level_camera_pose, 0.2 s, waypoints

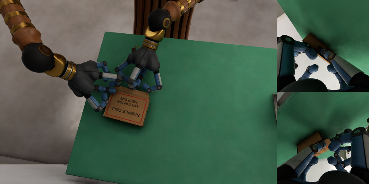R -123 646 272, 61 79 -3, 79 -61 1, 14, tips 0 1 178, 34 0 133, 0 35 132, -34 0 132. L -42 671 278, -35 60 -72, 25 80 54, 16, tips 0 2 180, 34 0 132, 0 -34 132, -34 0 132. Base. Camera 708, -3 93 38, 100 3 0
R469661318561579497579439501014t500500500i500500500m500500500r500500500 L489668319465560428525580554016t500500500i500500500m500500500r500500500 B500500500

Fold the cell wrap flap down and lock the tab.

R469662318561579497579439501018t500495502r500500501 L489668319465560428525580554001t500495497i501500500
